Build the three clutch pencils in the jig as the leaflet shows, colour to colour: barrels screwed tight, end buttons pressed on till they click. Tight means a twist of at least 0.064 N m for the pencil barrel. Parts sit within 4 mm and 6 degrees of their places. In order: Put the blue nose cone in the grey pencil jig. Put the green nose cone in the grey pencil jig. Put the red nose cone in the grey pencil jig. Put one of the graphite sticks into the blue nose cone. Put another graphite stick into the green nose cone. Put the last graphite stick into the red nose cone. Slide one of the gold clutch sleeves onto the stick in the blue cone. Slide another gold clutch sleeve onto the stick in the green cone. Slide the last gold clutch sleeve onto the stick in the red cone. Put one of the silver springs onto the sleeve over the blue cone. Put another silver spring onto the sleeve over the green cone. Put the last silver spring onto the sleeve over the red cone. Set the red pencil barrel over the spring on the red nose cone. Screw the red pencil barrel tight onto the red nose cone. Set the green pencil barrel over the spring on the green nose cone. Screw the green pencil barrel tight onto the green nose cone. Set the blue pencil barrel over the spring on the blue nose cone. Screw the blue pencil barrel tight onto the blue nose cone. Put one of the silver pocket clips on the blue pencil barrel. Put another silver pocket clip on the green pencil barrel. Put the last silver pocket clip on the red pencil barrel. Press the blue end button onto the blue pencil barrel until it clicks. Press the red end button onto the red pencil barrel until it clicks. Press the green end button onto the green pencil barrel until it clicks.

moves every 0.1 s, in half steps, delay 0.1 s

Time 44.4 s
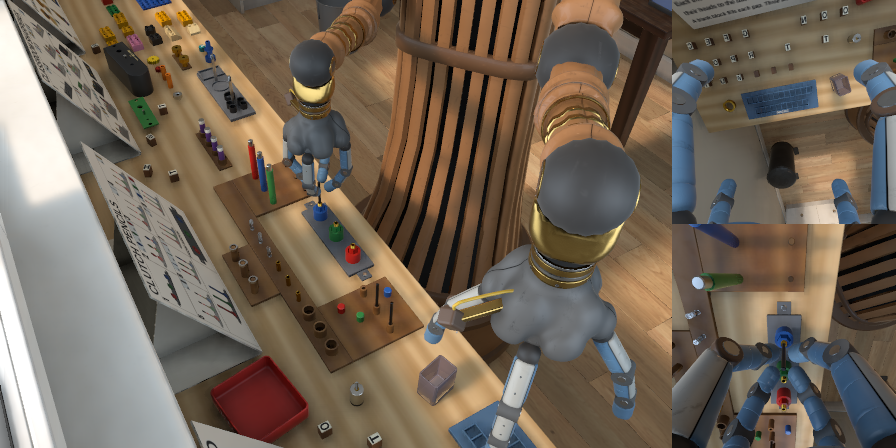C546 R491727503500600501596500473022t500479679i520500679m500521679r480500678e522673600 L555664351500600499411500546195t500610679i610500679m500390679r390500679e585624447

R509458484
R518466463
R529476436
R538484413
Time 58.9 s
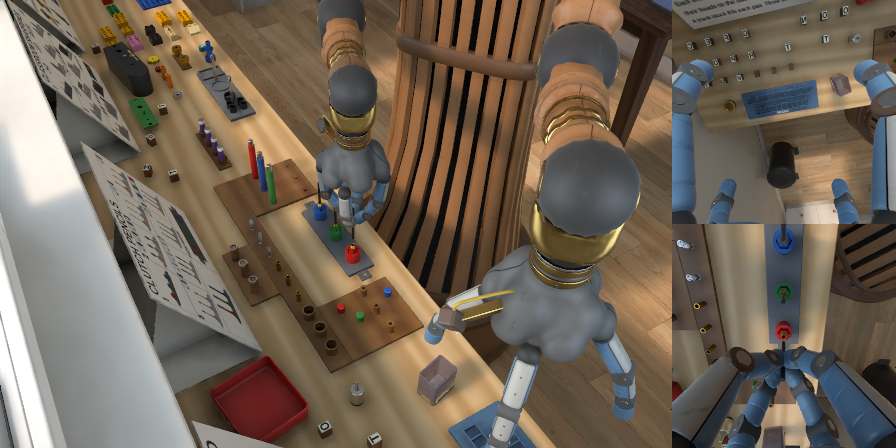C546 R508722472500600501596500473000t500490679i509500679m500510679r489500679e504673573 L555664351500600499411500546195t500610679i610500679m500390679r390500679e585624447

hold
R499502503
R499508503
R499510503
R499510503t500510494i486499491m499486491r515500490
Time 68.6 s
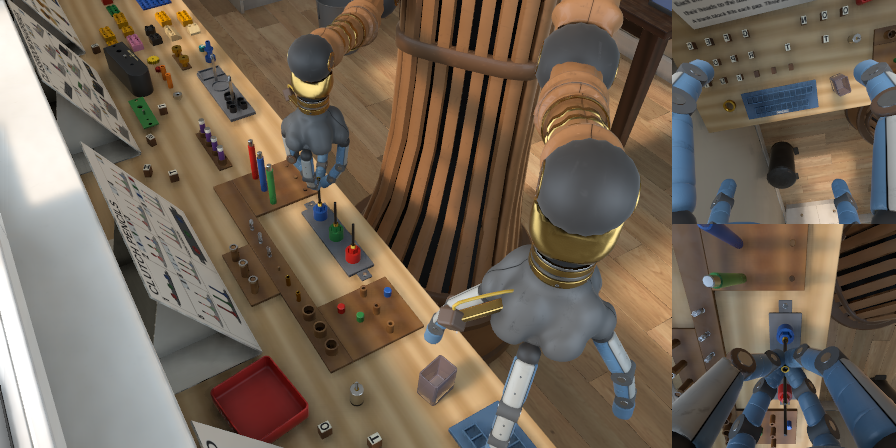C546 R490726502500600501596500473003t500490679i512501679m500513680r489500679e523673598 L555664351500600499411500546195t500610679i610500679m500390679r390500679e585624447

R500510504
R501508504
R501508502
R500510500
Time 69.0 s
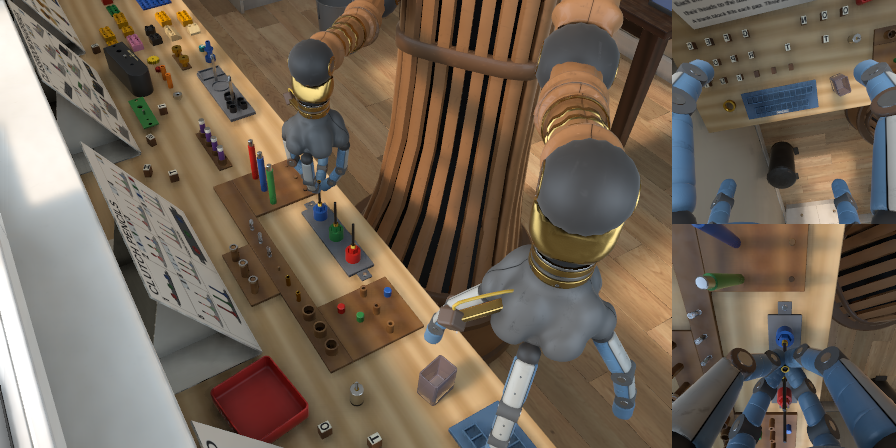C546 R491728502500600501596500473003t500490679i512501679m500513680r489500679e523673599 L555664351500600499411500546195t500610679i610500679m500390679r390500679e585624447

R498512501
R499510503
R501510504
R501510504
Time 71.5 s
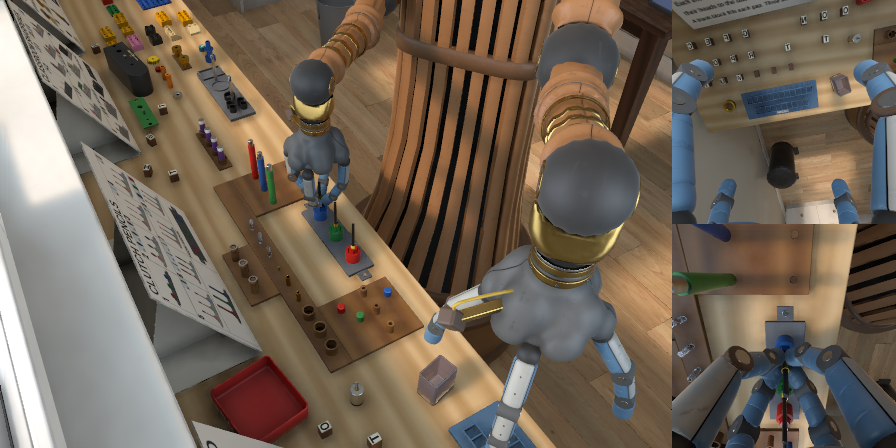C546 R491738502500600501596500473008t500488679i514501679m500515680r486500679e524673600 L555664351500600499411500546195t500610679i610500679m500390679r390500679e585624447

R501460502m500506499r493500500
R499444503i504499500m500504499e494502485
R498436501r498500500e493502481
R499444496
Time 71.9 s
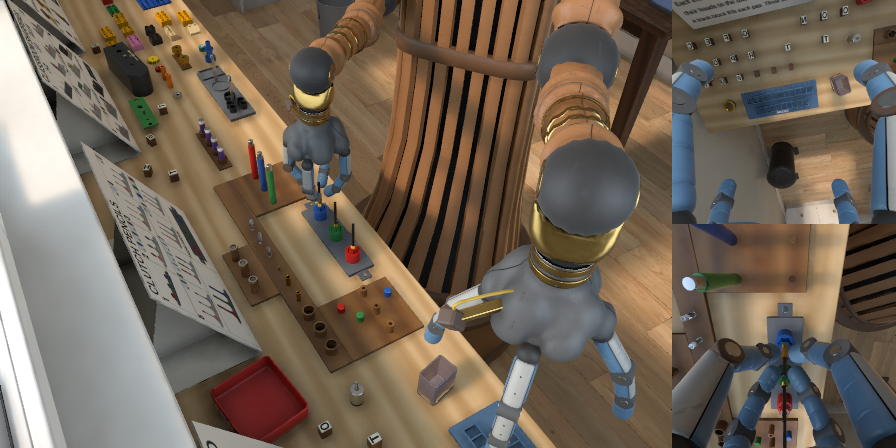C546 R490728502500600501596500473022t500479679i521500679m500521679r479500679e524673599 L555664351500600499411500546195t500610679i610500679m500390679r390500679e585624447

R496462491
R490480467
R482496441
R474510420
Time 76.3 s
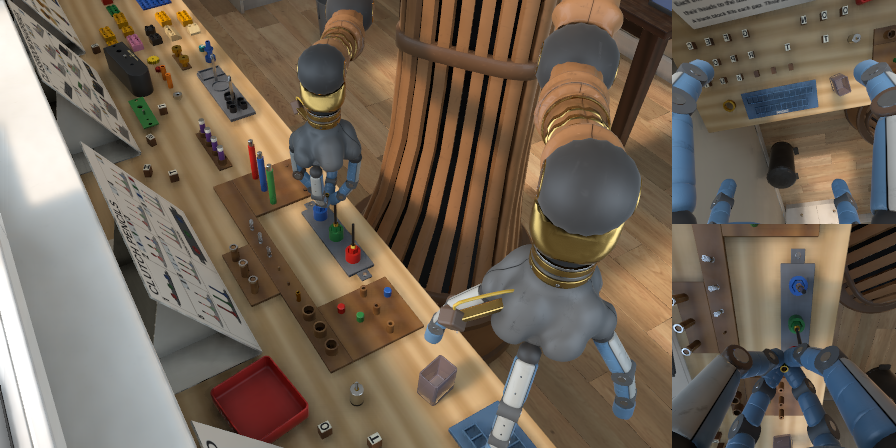C546 R496719484500600500596500473004t500488678i512500679m500511679r489499679e510674583 L555664351500600499411500546195t500610679i610500679m500390679r390500679e585624447

R509510514
R503508507
hold
hold
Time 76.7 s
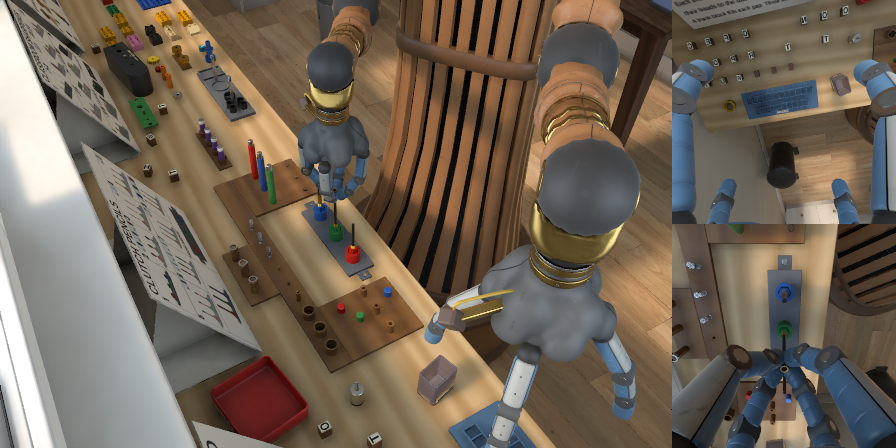C546 R499720487500600501596500473004t500488678i512500679m500511679r489499679e513675587 L555664351500600499411500546195t500610679i610500679m500390679r390500679e585624447

hold
R501504502
R503508501
R501510502i486499491m499486492r514502492
R499508503
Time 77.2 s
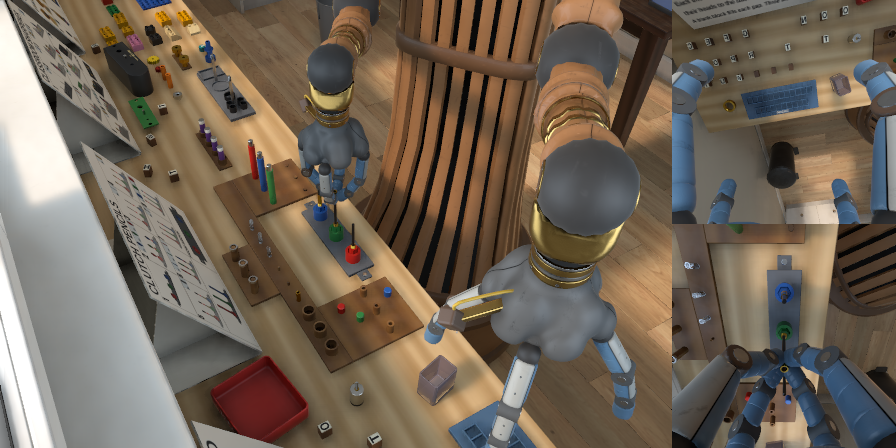C546 R499721487500600501596500473004t500488678i512500679m500511679r489499679e513675587 L555664351500600499411500546195t500610679i610500679m500390679r390500679e585624447

R499506503
R501506502
R501508502
R501510502
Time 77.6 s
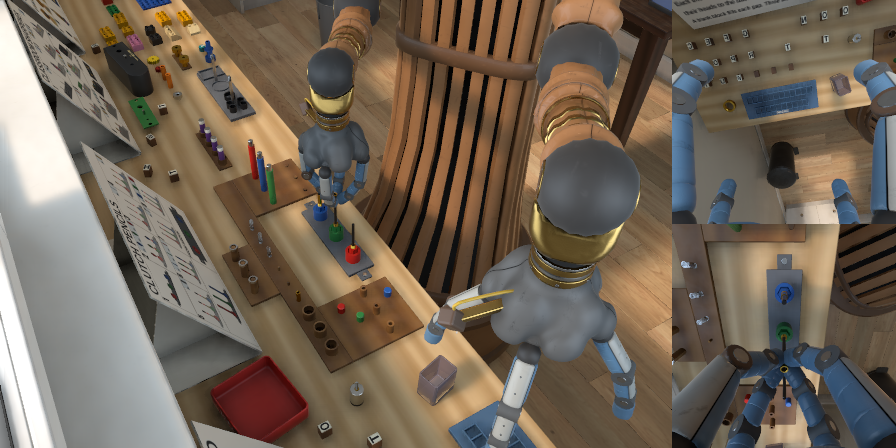C546 R500724487500600501596500473004t500489678i512499678m500512679r489500679e513675587 L555664351500600499411500546195t500610679i610500679m500390679r390500679e585624447

R499510503
R499508503
R499508503
R501510502
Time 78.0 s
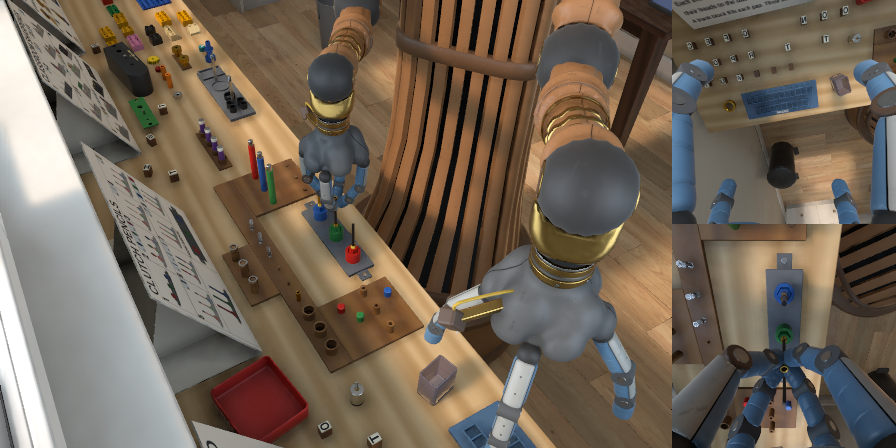C546 R499726487500600501596500473004t500489678i512499678m500512679r489500679e513675588 L555664351500600499411500546195t500610679i610500679m500390679r390500679e585624447

R501512502
R501510502
R501510502
R501510502
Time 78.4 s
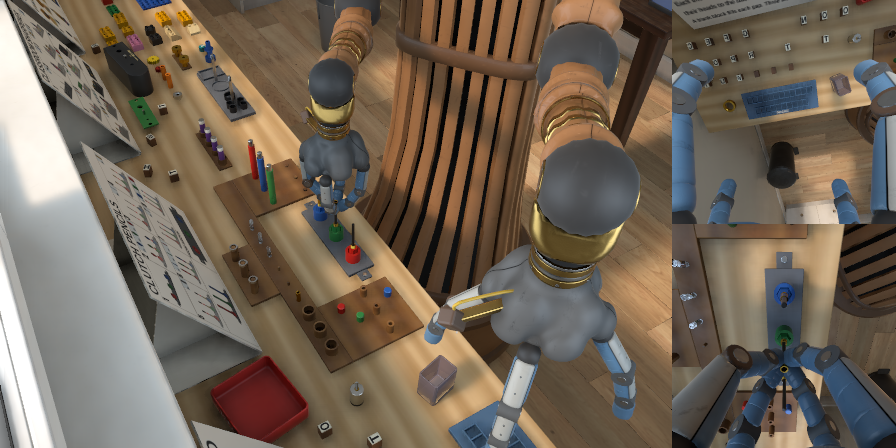C546 R500728487500600501596500473004t500489678i512499678m500512679r489500679e513675588 L555664351500600499411500546195t500610679i610500679m500390679r390500679e585624447

R499510503
R499510503
R499510503
R500508504
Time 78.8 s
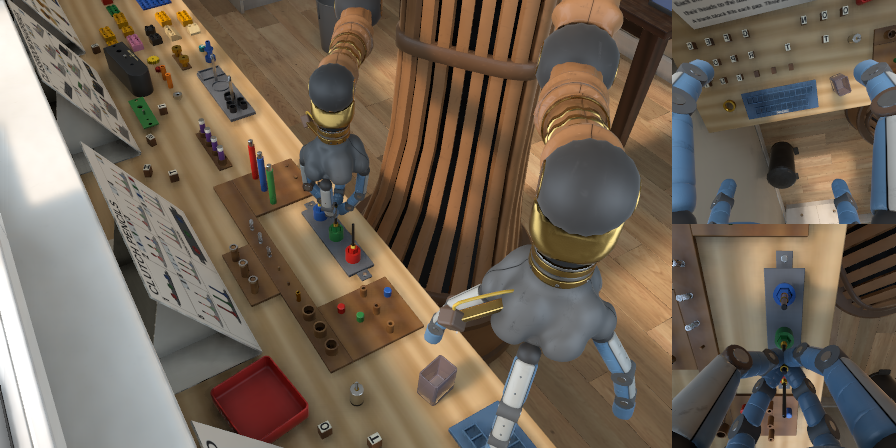C546 R500731487500600501596500473004t500489678i512499678m500512679r489500679e514675588 L555664351500600499411500546195t500610679i610500679m500390679r390500679e585624447

R500508504
R499508503
R499510503
R501510502
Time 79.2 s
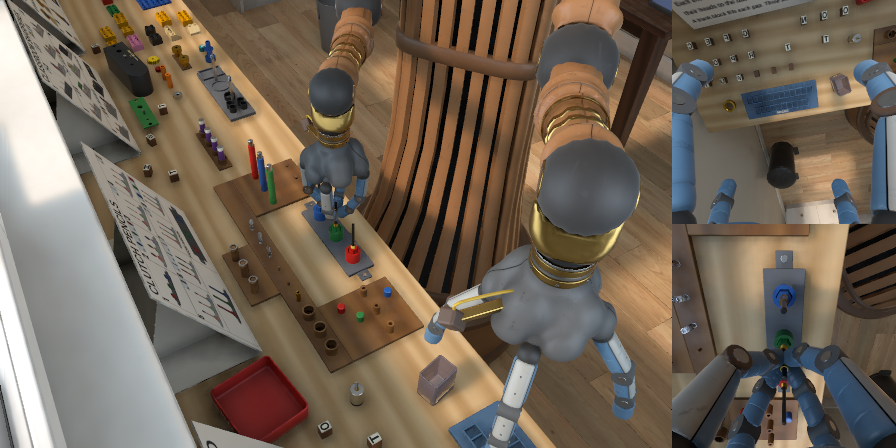C546 R499733487500600501596500473004t500489678i512499678m500512679r489500679e514675589 L555664351500600499411500546195t500610679i610500679m500390679r390500679e585624447

R501510502
R499510503
R499510503
R498510501
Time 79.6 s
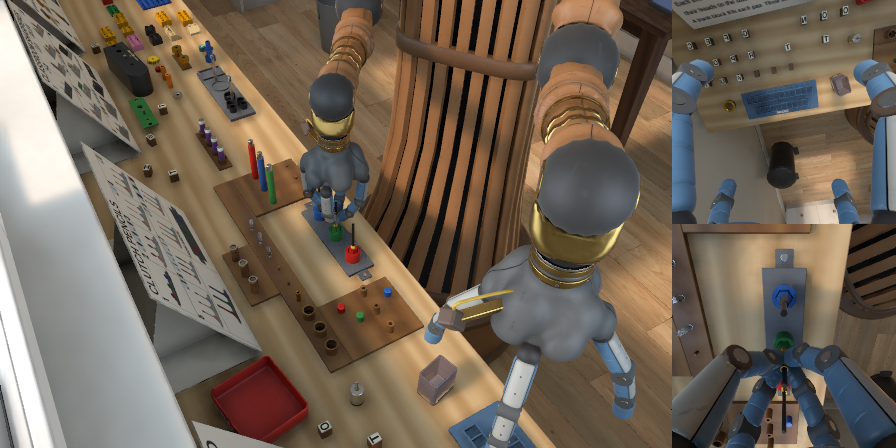C546 R500735487500600501596500473004t500489678i512499678m500512679r489500679e514675589 L555664351500600499411500546195t500610679i610500679m500390679r390500679e585624447

R500508500
R501506502
hold
R500502504
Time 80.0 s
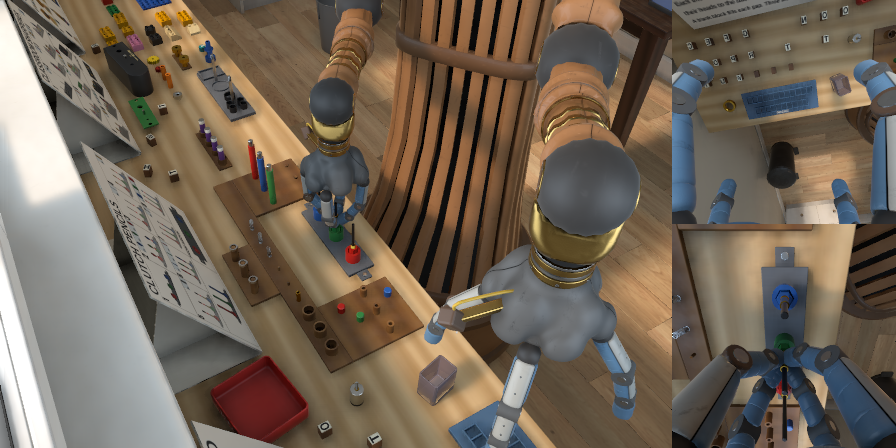C546 R500738487500600501596500473004t500489678i512499678m500512679r489500679e514675589 L555664351500600499411500546195t500610679i610500679m500390679r390500679e585624447

hold
Rt500510494i486501492
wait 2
Rt500505497i493500496m500493496r508501496
R501502502t500499500i500499500m500499500r500499500
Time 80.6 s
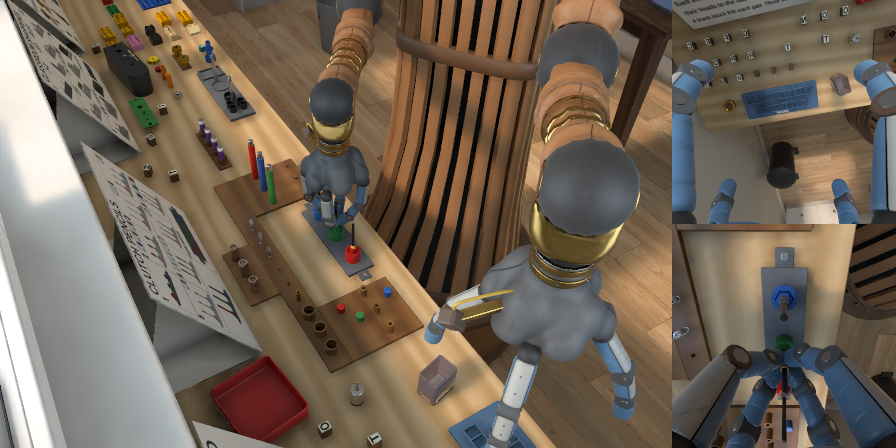C546 R500738487500600501596500473003t500489678i512500678m500512679r489500679e514674589 L555664351500600499411500546195t500610679i610500679m500390679r390500679e585624447

Ri501499500m500501500r499500500
R499502503t500498500i501500500m500501500r498500500
Rt500498499i502500499m500502499r498501499
R499496503t500497500i503500500m500503500r497500500
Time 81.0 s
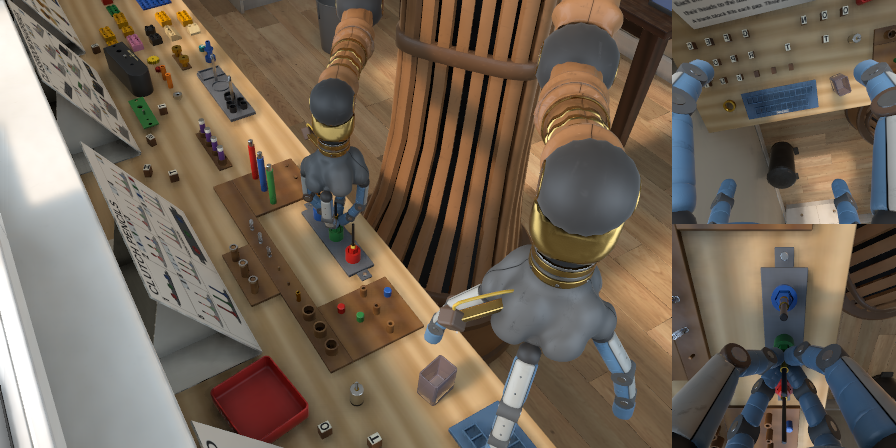C546 R499738487500600501596500473008t500487678i514499679m500514679r487499679e514675589 L555664351500600499411500546195t500610679i610500679m500390679r390500679e585624447

R499480503t500493501i507500500m500508500r492500500
R499460503t500494501m500507500r493500500
R501444502
R501438502
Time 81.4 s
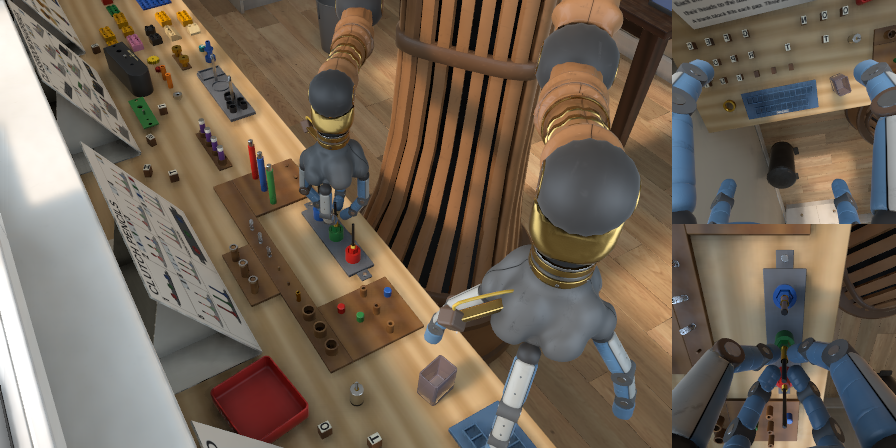C546 R499732487500600501596500473020t500480679i520499678m500520679r480500679e514675589 L555664351500600499411500546195t500610679i610500679m500390679r390500679e585624447

R498446501
R494460496
R487476477
R479492455
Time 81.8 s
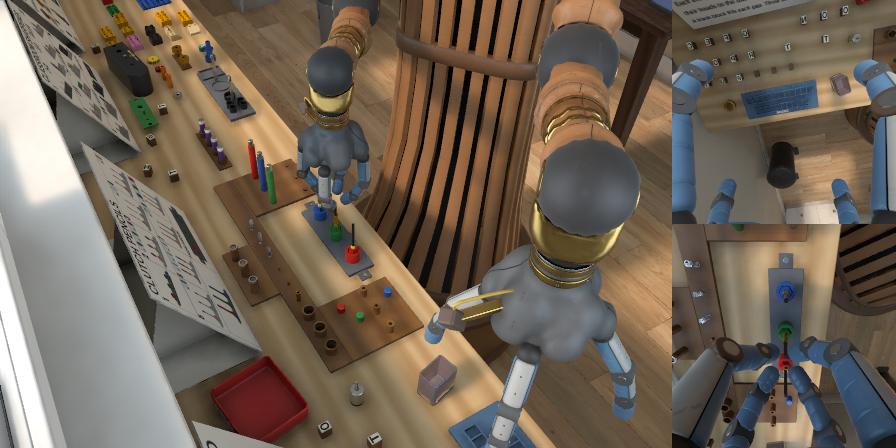C546 R498721485500600500596501473022t500479679i521499678m500521679r479500679e511674585 L555664351500600499411500546195t500610679i610500679m500390679r390500679e585624447

R470508432
R462520416
R459528409e429480414
R456532407
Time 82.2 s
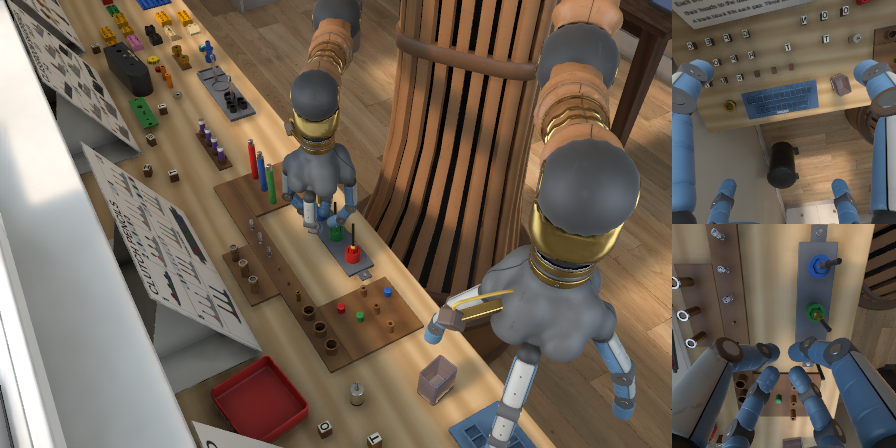C546 R491725467500600502596501473022t500479679i521499678m500521679r479500679e498672568 L555664351500600499411500546195t500610679i610500679m500390679r390500679e585624447

R458536417
R466536427
R471532440
R480526454
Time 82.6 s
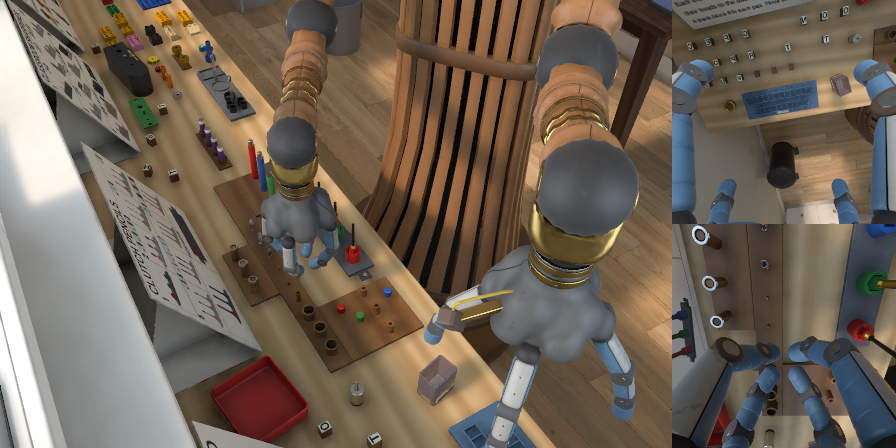C546 R483733451500600502596501473022t500479679i521499678m500521679r479500679e489667556 L555664351500600499411500546195t500610679i610500679m500390679r390500679e585624447

R488522473
R493516488
R499508496
hold
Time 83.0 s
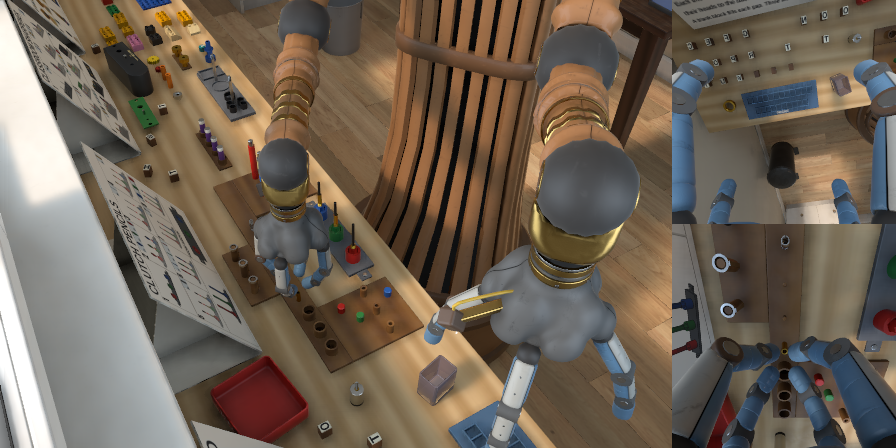C546 R481737445500600501596500473022t500479679i521499678m500521679r479500679e486664549 L555664351500600499411500546195t500610679i610500679m500390679r390500679e585624447

hold
hold
R501514502
R501528504
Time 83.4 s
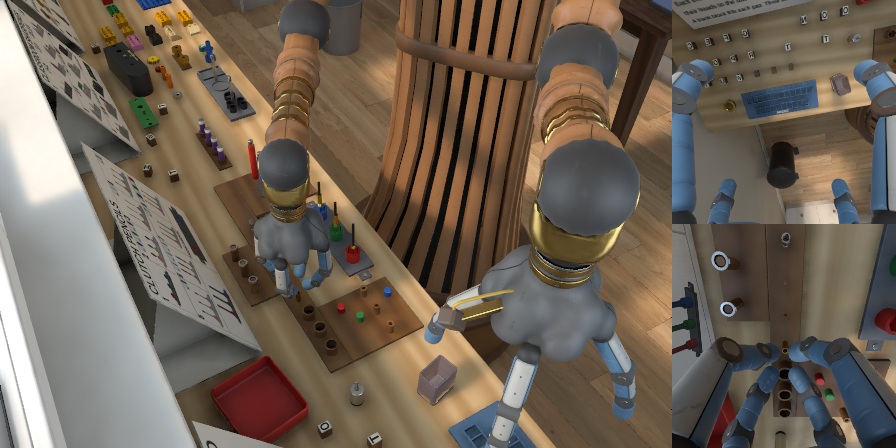C546 R481739445500600501596500473022t500479679i521499678m500521679r479500679e486664549 L555664351500600499411500546195t500610679i610500679m500390679r390500679e585624447

R501534504
R500534504
R499526503
R501516502t500503500i498501500m500497500r502500500
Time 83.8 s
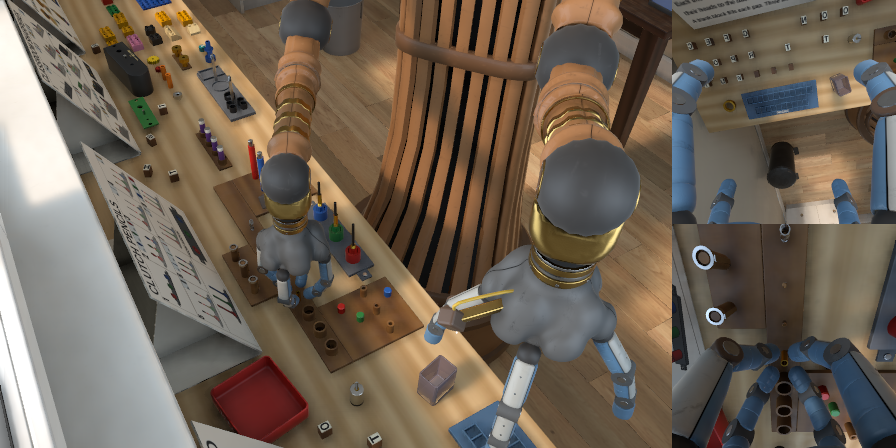C546 R481746446500600501596500473022t500479679i521499678m500521679r479500679e486664549 L555664351500600499411500546195t500610679i610500679m500390679r390500679e585624447

R501508502t500505500i496501500m500495500r505500500
hold
R499500503t500505500i496500500m500495500r505500500
Rt500505500i495500500m500495500r505500500
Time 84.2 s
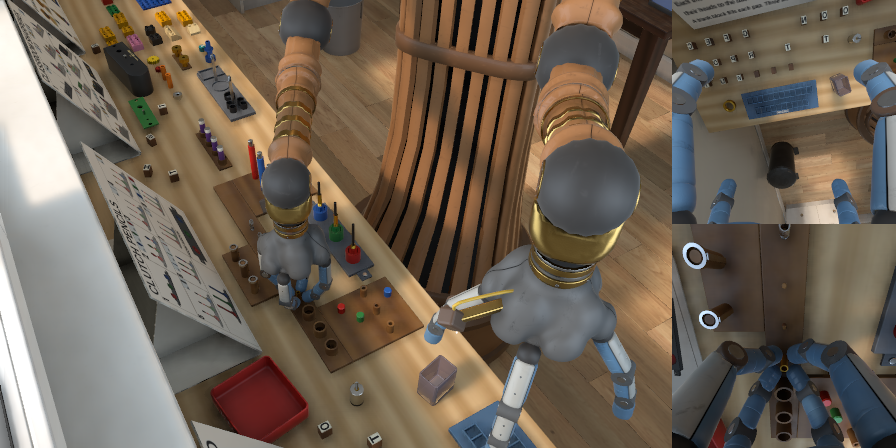C546 R481747446500600501596500473014t500484679i518500679m500517679r483500679e486664549 L555664351500600499411500546195t500610679i610500679m500390679r390500679e585624447

Rt500505500m500495500r505500500
R499494503t500505500i495500500m500494500r505500500
R499480503t500500499i495500500m499499500r506500500
R500464504t500500499i495500500r502500499
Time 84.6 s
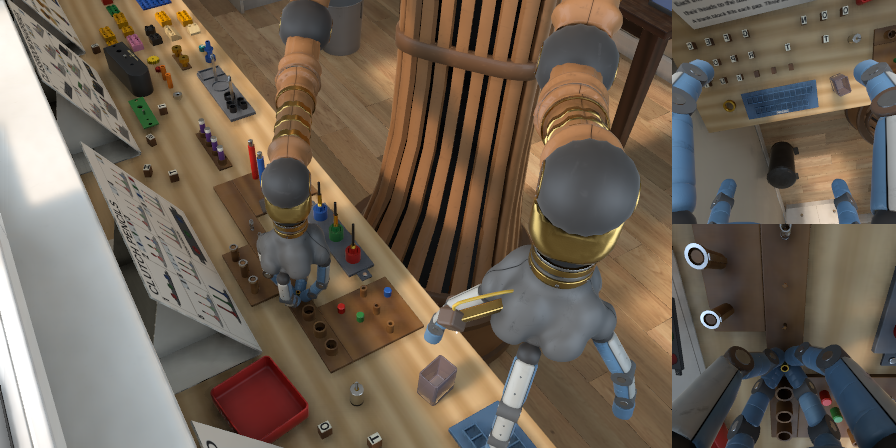C546 R481747446500600501596500473006t500488680i514500679m500514680r487500680e486664549 L555664351500600499411500546195t500610679i610500679m500390679r390500679e585624447

R503456507t500504498i497500498m500494497r504500497
R510452515t500508497i491500494m500488494r510501494
R529446532t500512495i486500491m500482491r516501491
R547442546t500512493i485500490m500482489r517501490
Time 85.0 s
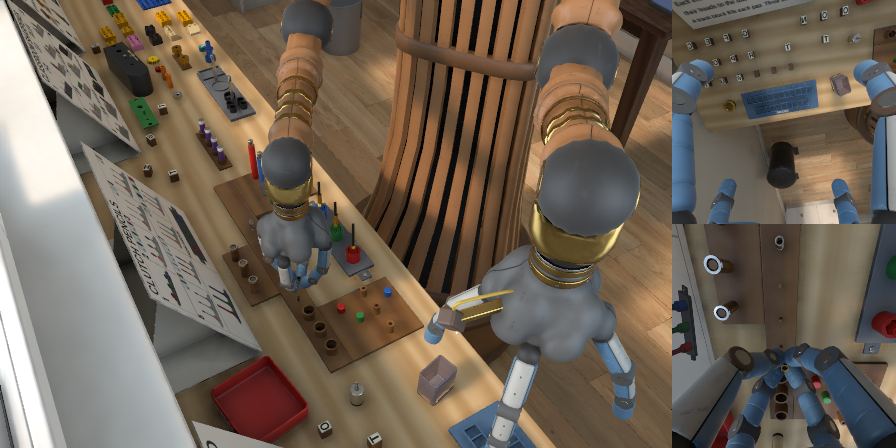C546 R484735449500600500596500473004t500490679i512500679m500513680r488499679e488666553 L555664351500600499411500546195t500610679i610500679m500390679r390500679e585624447

R559442559t500511494i485500491m500482489
R565444565r515501491
R568452566i486500492
R565460563
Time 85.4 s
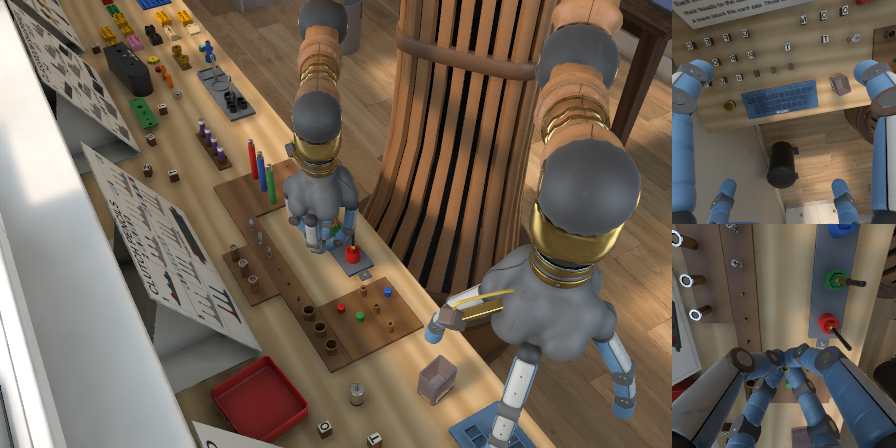C546 R496724460500600500596500473003t500490679i512500678m500513680r489499679e494670562 L555664351500600499411500546195t500610679i610500679m500390679r390500679e585624447

R555474554
R547488544
R530502529
R515510518
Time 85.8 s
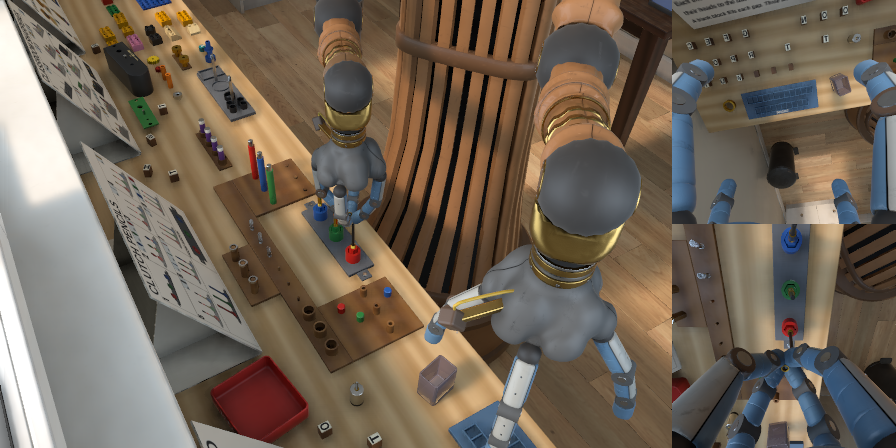C546 R507719471500600500596500473003t500490679i512500679m500513680r489499679e502673571 L555664351500600499411500546195t500610679i610500679m500390679r390500679e585624447

R505508509
R501502504
hold
Rt500511493i487501492m499481489
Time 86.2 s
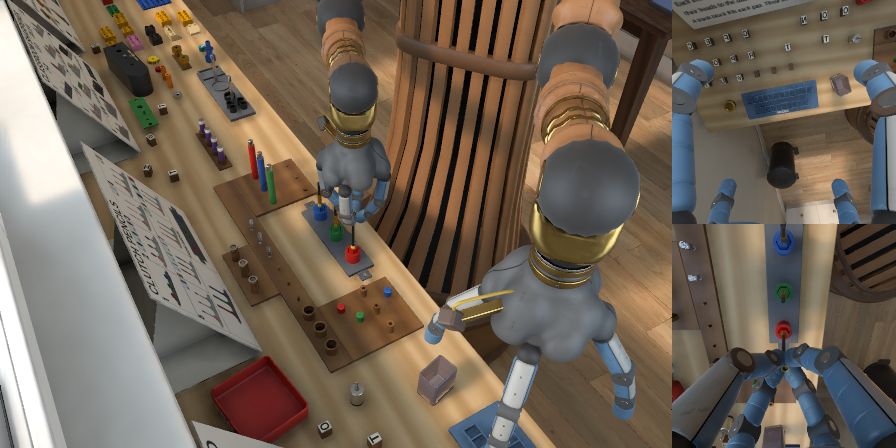C546 R508721472500600501596500473003t500490679i512500679m500513680r489499679e503673573 L555664351500600499411500546195t500610679i610500679m500390679r390500679e585624447

hold
R497500503
R494502502
R496506501
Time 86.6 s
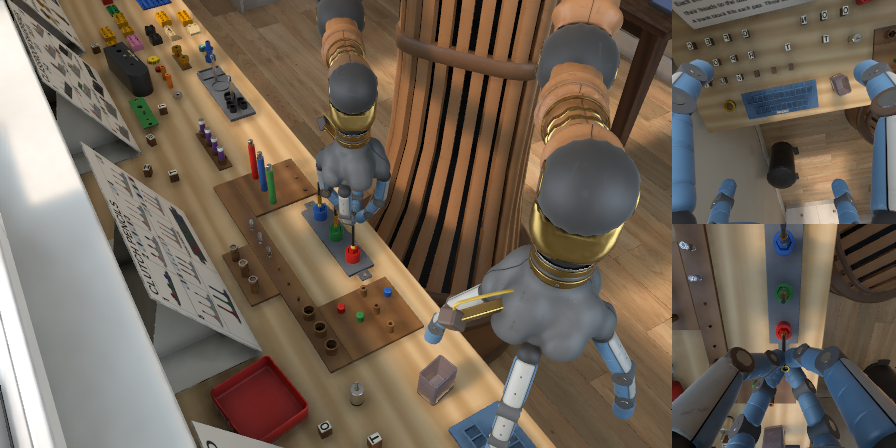C546 R508721472500600501596500473003t500490678i512501678m500513680r489499679e503673573 L555664351500600499411500546195t500610679i610500679m500390679r390500679e585624447

R498508501
R499506503
R499504503i488500493r514502491
R499506503
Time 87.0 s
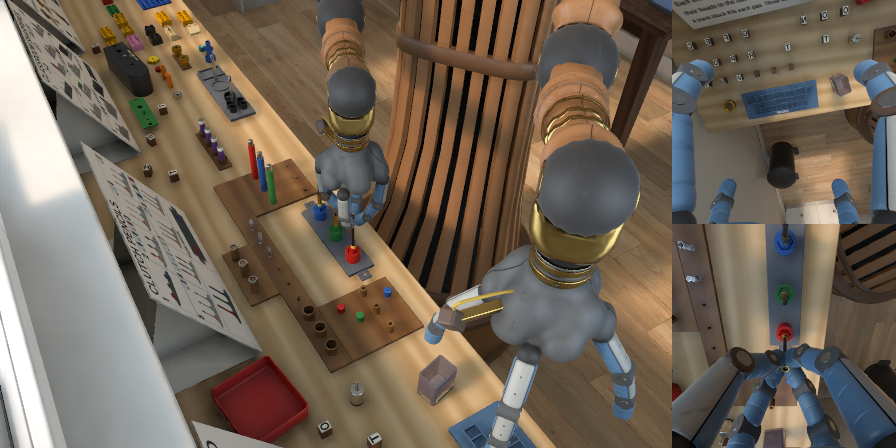C546 R508723472500600501596500473003t500490678i512501678m500513680r489499679e503673573 L555664351500600499411500546195t500610679i610500679m500390679r390500679e585624447

R499510503
R499510503
R499510503
R501510502
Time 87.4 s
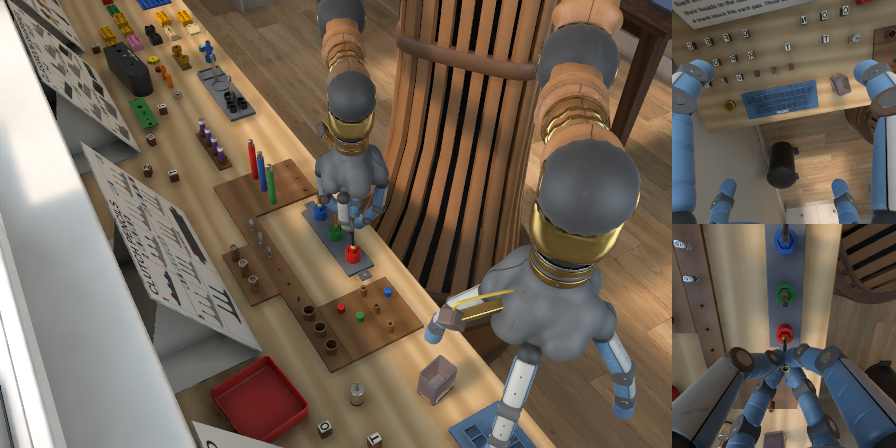C546 R507725472500600501596500473003t500490678i512501678m500513680r489500679e504673573 L555664351500600499411500546195t500610679i610500679m500390679r390500679e585624447

R501510502
R499508503
R499508503t500511493i489501494m499480488r514502492
R499510503
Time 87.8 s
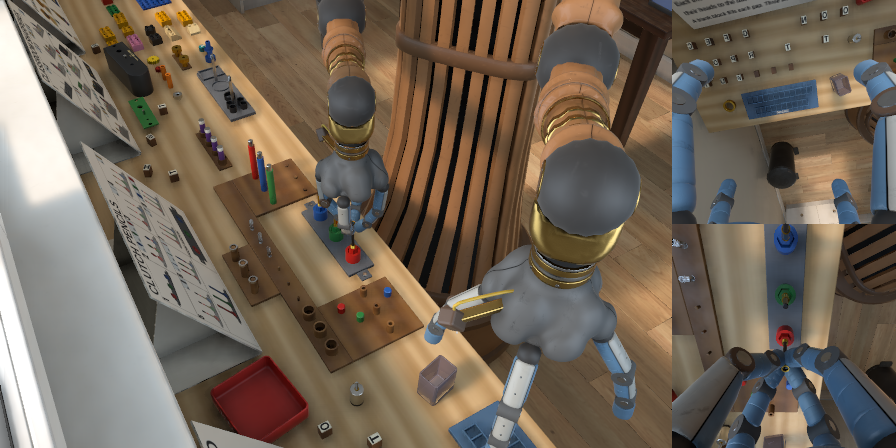C546 R507727472500600501596500473003t500491678i512501678m500513680r489500679e504673574 L555664351500600499411500546195t500610679i610500679m500390679r390500679e585624447

R501510504
R501510502
R499510503
R499510503
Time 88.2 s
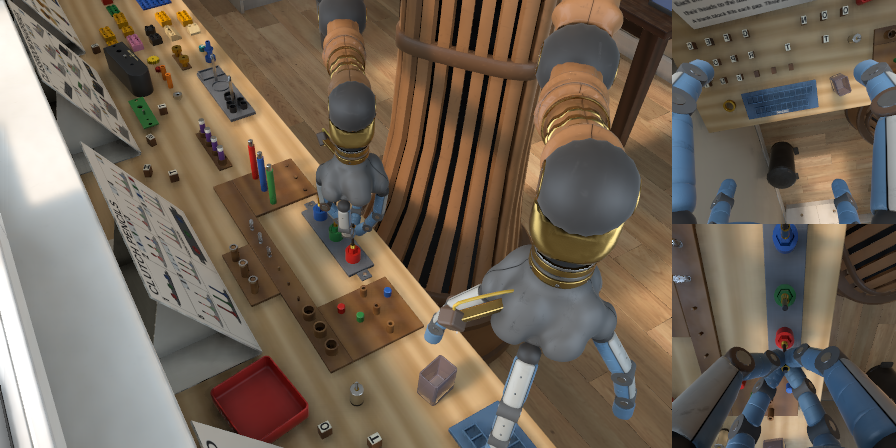C546 R508730472500600501596500473003t500491678i512501679m500513680r489500679e504673574 L555664351500600499411500546195t500610679i610500679m500390679r390500679e585624447

R499510503
R499510503r513503493
R499510503
R499510503
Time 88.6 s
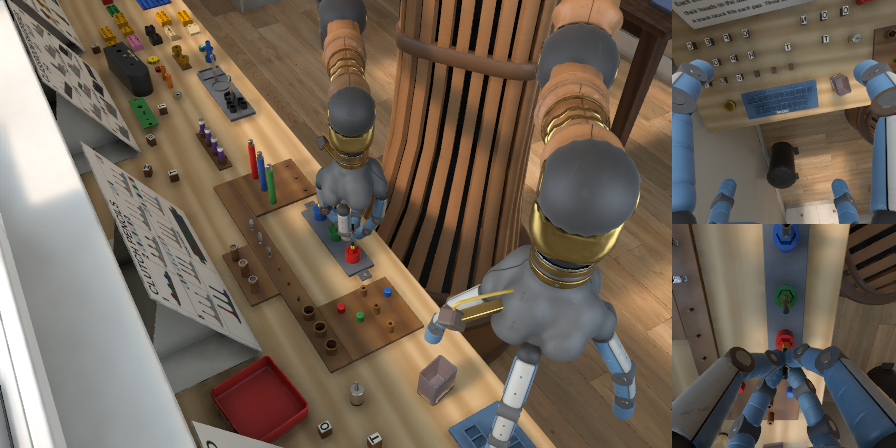C546 R507733472500600501596500473003t500491678i512501679m500513680r489500679e505673575 L555664351500600499411500546195t500610679i610500679m500390679r390500679e585624447

R501508502
R501508502t500512493m499479487
R501510502
R499510503
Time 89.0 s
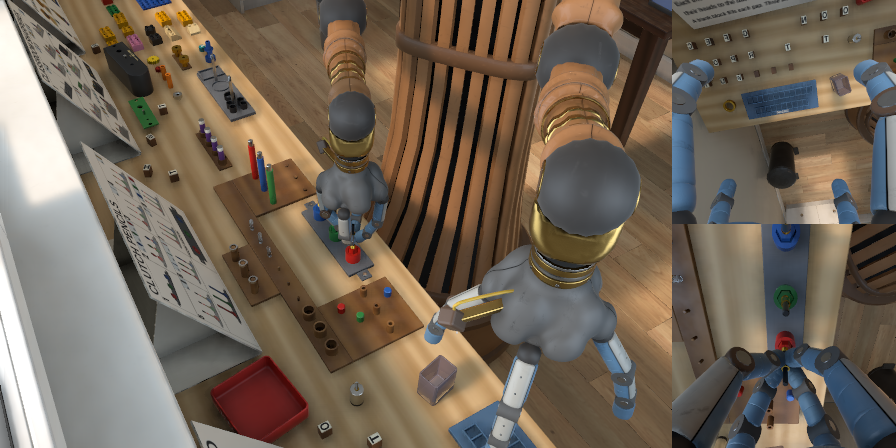C546 R508735472500600501596500473003t500491678i512501679m500513680r489500679e505673575 L555664351500600499411500546195t500610679i610500679m500390679r390500679e585624447

R499508503
R499508503
R499506503
R499504503
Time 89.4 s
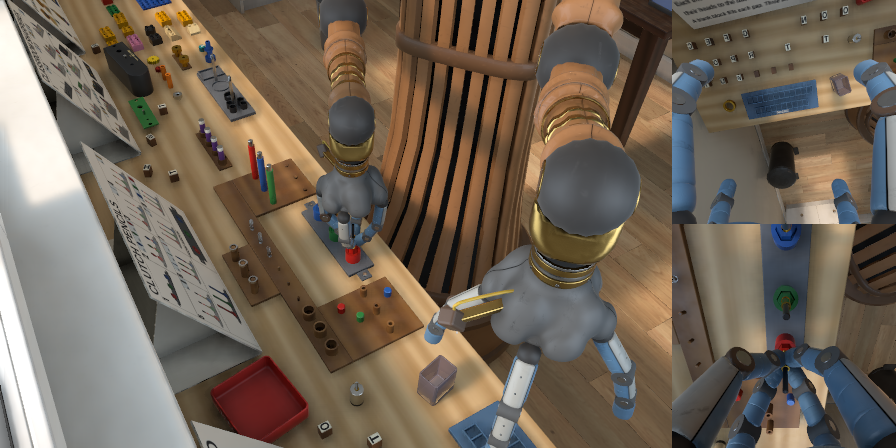C546 R508737472500600501596500473003t500491678i512501679m500513680r489500679e505673575 L555664351500600499411500546195t500610679i610500679m500390679r390500679e585624447

R501504504
hold
hold
R499502503
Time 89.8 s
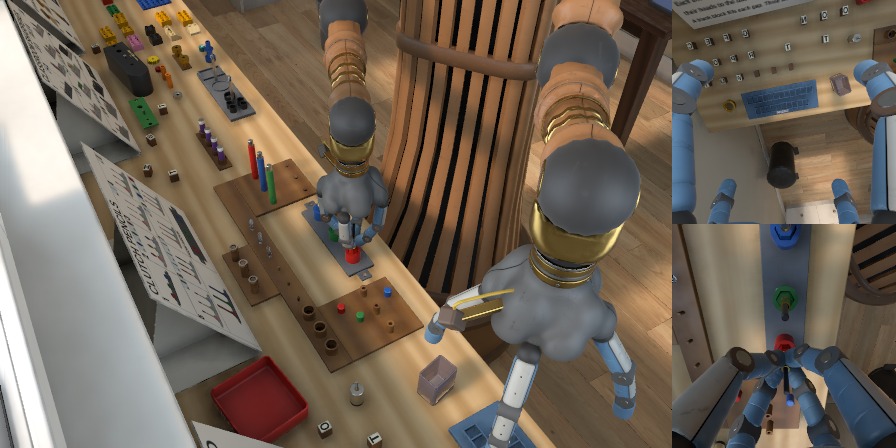C546 R508737472500600501596500473003t500491678i512501679m500513680r489500679e505673575 L555664351500600499411500546195t500610679i610500679m500390679r390500679e585624447

hold
Rt500509495i492501496m499483491r510502495
R499504503t500503498i497500499m500494497r503501498
Rt500499500i501500500m500501500r499500500
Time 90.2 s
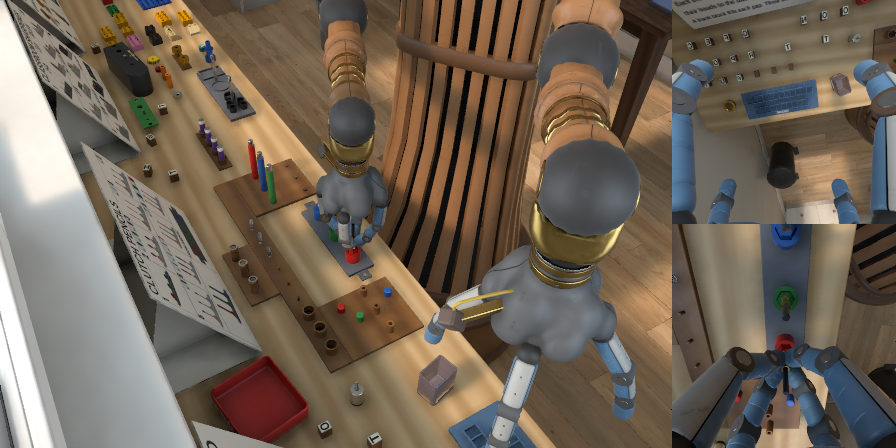C546 R508737472500600501596500473003t500490678i512501679m500513680r489500679e505673575 L555664351500600499411500546195t500610679i610500679m500390679r390500679e585624447

Ri501500500m500501500r499500500
Rt500498500i502500500m500501500r498500500
Rt500498499i502500499m500502499r498500499
R501494502t500494500i506500500m500505499r494500500
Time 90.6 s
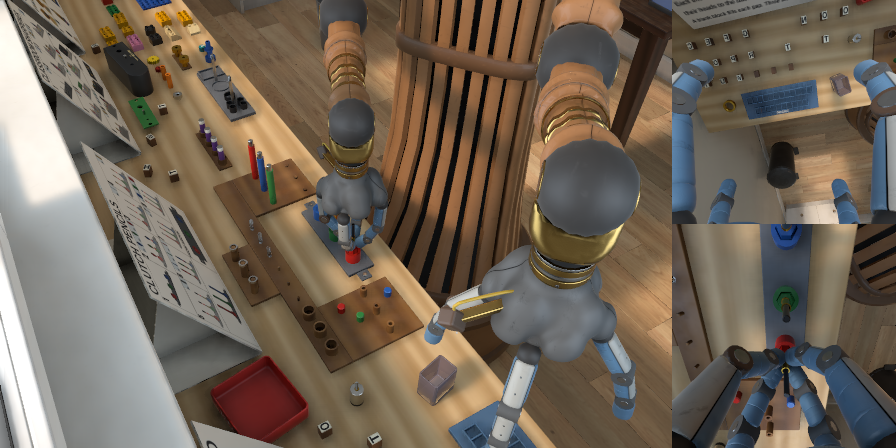C546 R508738472500600501596500473008t500488678i514501679m500515681r487500679e505674575 L555664351500600499411500546195t500610679i610500679m500390679r390500679e585624447

R501478502t500491501i508499500m500507499r492500500
R501462502i505499500m500505499r494500500
R499448503t500496500
R500440504
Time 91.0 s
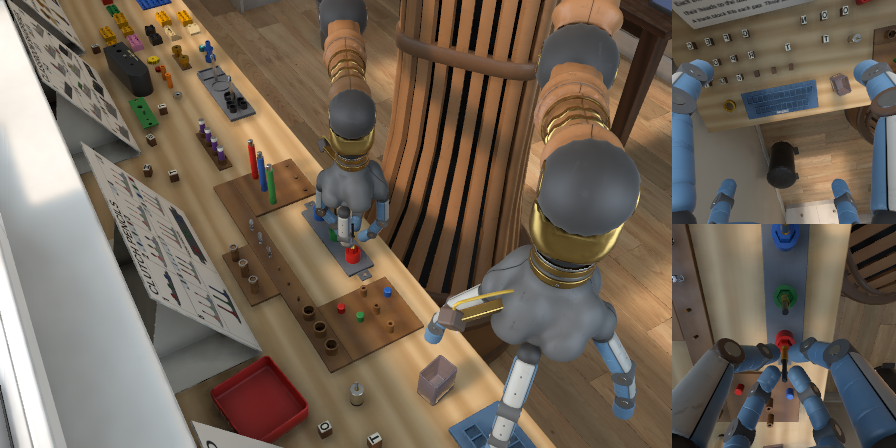C546 R508732472500600501596500473022t500480679i520500679m500521679r480500679e505673575 L555664351500600499411500546195t500610679i610500679m500390679r390500679e585624447

R497446503
R489458506
R470474511
R448486520
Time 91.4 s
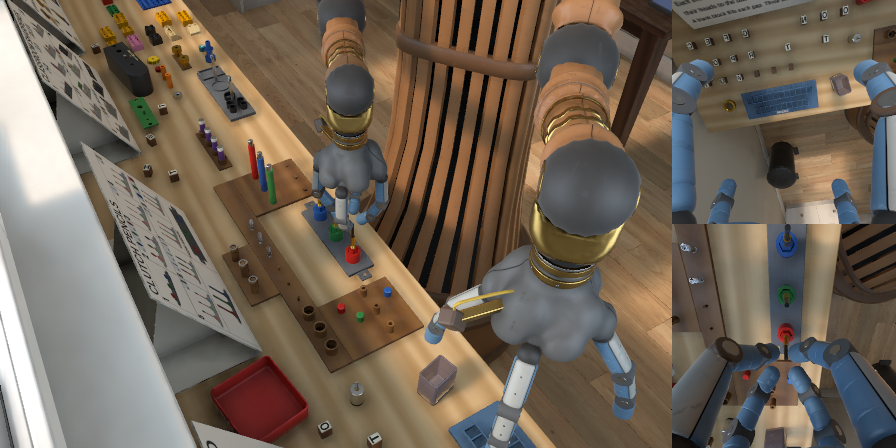C546 R506721473500600500596500473022t500480678i520500678m500521679r479500679e504673574 L555664351500600499411500546195t500610679i610500679m500390679r390500679e585624447

R427500532
R412512540
R406518540
R406520540
